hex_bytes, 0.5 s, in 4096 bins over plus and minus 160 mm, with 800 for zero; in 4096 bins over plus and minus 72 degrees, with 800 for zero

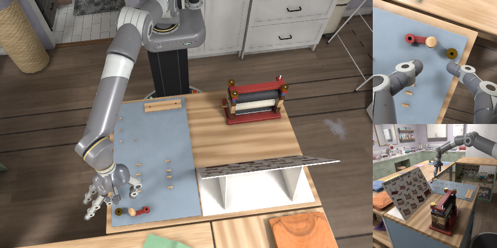R -260 953 318, 8 98 -19, -94 1 -35, 38, tips 0 -32 176, 30 125 157, 0 30 178, -30 124 157. Base. Camera 1055, -3 84 54, 100 4 0

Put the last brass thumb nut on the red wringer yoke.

80BA039637FF81A7D3BFE800800800800800800800800800800800800800800800
